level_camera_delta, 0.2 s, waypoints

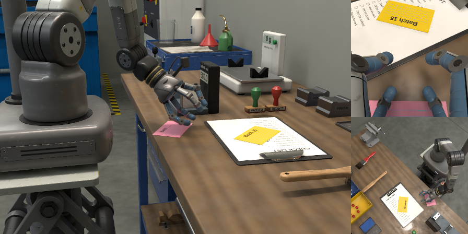R 51 303 1033, 74 63 -24, -64 55 -54, 58, tips 0 -36 123, 36 0 123, 0 35 123, -35 0 123. Camera 357, 0 29 96, 100 1 0

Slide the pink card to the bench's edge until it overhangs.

R501511500501501500501t500499499i500500500m500500500r500500500
